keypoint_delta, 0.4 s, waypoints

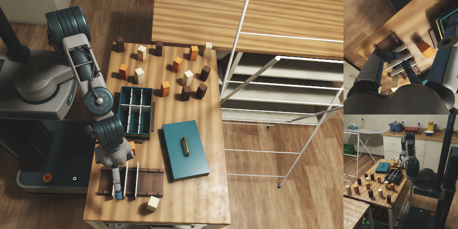R -108 899 308, -1 100 1, 98 1 18, 14, tips 0 -17 157, 124 0 138, 0 17 157, -124 0 138. Base. Camera 1011, 9 87 49, 100 -10 0

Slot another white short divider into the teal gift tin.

R491519462503501505504500491t500501500i500500500m500500500r500500500 B500500500
